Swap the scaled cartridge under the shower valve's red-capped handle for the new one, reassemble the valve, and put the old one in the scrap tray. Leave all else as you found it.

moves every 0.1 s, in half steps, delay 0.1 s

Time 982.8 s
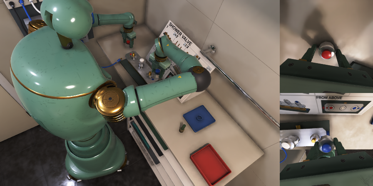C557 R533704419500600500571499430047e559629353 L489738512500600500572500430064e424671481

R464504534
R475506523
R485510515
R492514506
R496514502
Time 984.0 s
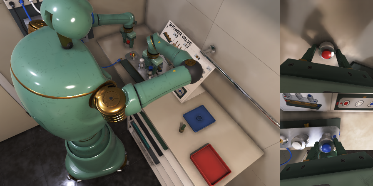C557 R526709427500600500571500430047e555633364 L489738512500600500572500430064e424671481

R500504498
R498506498
R498506498
R500506498
R500506500
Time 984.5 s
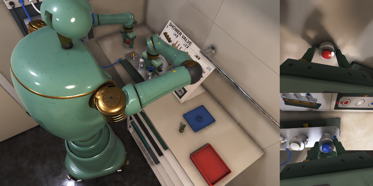C557 R526711426500600500571500430047e555634364 L489738512500600500572500430064e424671481

R498508500
R498506500
R500506498
R500508498
R500508498
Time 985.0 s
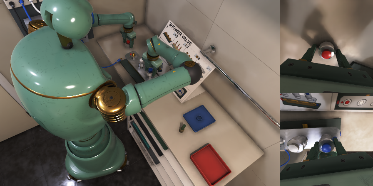C557 R526713426500600500571500430047e555635364 L489738512500600500572500430064e424671481

R498508498
R498506498
R498506498
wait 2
R498504498
R498502498500500500517
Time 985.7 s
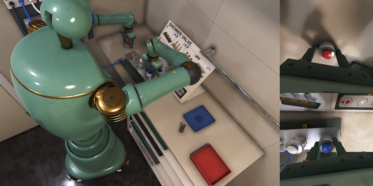C557 R526714426500600500571500430047e555636364 L488738512500600500572500430064e424671480

hold
hold
hold
hold
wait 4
Le503516488
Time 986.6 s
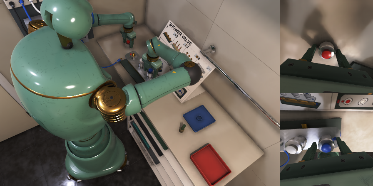C557 R526714426500600500571500430064e555636364 L489738512500600500572500430064e424671481

Le505526482
Le505526484
Le505526484
Le505522486
hold
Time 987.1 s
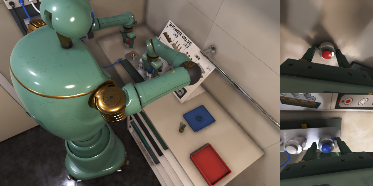C557 R526714426500600500571500430064e555636364 L488738512500600500572500430064e426677476

hold
hold
L500498500500500500460
L500498500500500500460
L500498500500500500460
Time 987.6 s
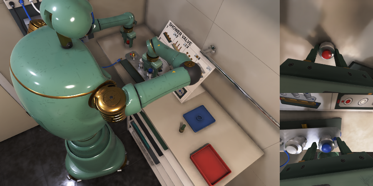C557 R526714426500600500571500430064e555636364 L489738512500600500572500430047e426678476

L500498498500500500490
L500498498500500500490
L498498500500500500490
L498498500
hold
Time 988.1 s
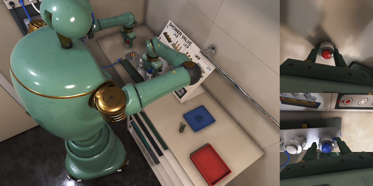C557 R526714426500600500571500430064e555636364 L488738512500600500572500430047e426677476

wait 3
R500492500 L500492500
R500484500 L500486498
R500470500 L504484492
R500458500 L511484483
R502450498 L523484473
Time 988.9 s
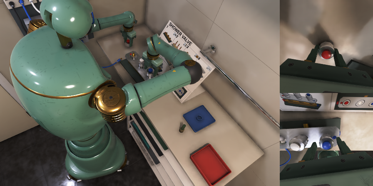C557 R526708427500600500571500430064e555632364 L490735510500600500572500430047e426677476

R504450492500502500503 L532486464
R515468473500506500500 L534486460
R528488451500510500492 L532484460
R537500434500512500500 L528476461
R543504424498514500500 L522464461
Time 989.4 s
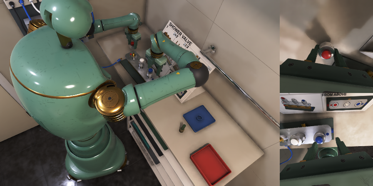C557 R531701419500600501567500426059e558628356 L498731501500600500572500430047e430677474

R542506422498514500500 L513452467
R542508422500514500495 L505444474
R542506422500516500500 L501440474
R542506420498516500497 L501438472
R540508422498514500500 L501438472
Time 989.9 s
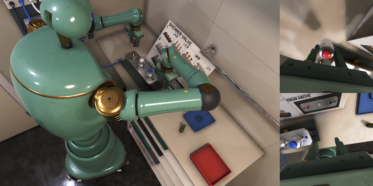C557 R543703397500600501556501417051e563628333 L500717493500600501572500430047e431674476

R540510422498514500500 L501440472
R542508422498514500500 L498452462
R544504422500516498495 L498464452
R546504422500516498500 L497480444
R546506422498514500497 L495492436
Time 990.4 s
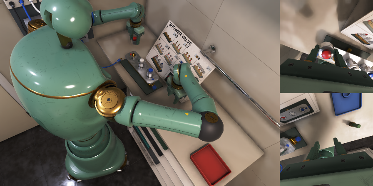C557 R556705373500600501542501409046e559632303 L500704480500600501572500430047e430666479

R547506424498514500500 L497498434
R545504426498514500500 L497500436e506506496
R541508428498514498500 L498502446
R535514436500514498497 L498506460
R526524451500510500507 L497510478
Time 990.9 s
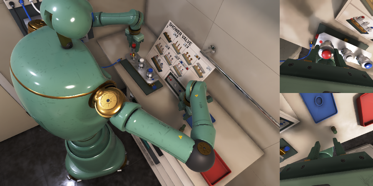C557 R567708355500600500531500405040e552637287 L500704466500600500572500430047e431667479

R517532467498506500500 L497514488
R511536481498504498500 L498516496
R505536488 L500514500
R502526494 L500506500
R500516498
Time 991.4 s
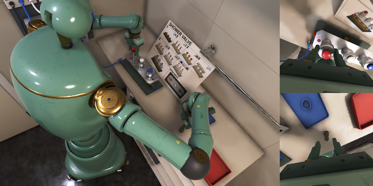C557 R570717348500600500526500404040e549640282 L500708463500600500572500430047e431670478

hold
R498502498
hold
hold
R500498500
